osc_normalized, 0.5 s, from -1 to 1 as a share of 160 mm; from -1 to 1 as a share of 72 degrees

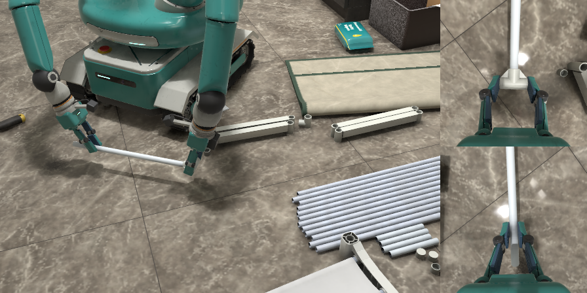R 493 76 83, -7 41 -91, 99 17 0, 15. L 437 383 81, 4 -29 -96, -99 -17 1, 51. Camera 1306 990 984, -67 -40 -63, -48 88 -5

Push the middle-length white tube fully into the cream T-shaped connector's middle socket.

[0.000, 0.000, 0.000, 0.000, 0.000, 0.000, 1.00, 0.012, -0.040, -0.009, -0.095, -0.021, 0.001, 0.13]
